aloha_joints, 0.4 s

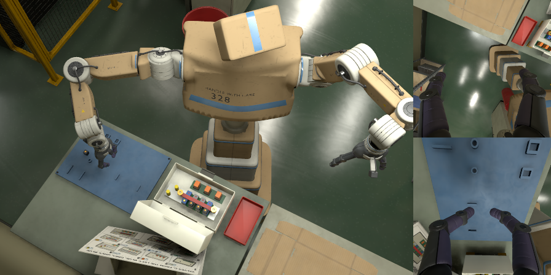R joints 104 85 -125 108 -69 -5 -45, 252 -513 107, 0 1 -100, -92 40 1, 27, tips 0 -22 146, 0 21 147. L joints 155 4 144 69 84 78 -41, 378 372 517, 0 0 -100, 0 -100 0, 126, tips 0 75 146, 0 -74 147. Torso joints 648. Base. Camera 882 -37 1718, -43 -5 -90, -8 100 -1
[2.709, 0.068, 2.505, 1.199, 1.472, 1.366, -0.713, 1.00, 0.000, 0.075, 0.146, 0.000, -0.074, 0.147, 1.813, 1.481, -2.183, 1.883, -1.205, -0.084, -0.784, 0.21, 0.000, -0.022, 0.146, 0.000, 0.021, 0.147, 0.648, 0.000, 0.000, 0.000]

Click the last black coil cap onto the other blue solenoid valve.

[2.706, 0.069, 2.505, 1.196, 1.470, 1.365, -0.714, 1.00, 0.000, 0.075, 0.146, 0.000, -0.074, 0.147, 1.750, 1.643, -2.160, 1.567, -1.158, -0.012, -1.239, 0.22, 0.000, -0.022, 0.146, 0.000, 0.022, 0.147, 0.648, 0.000, 0.000, 0.000]
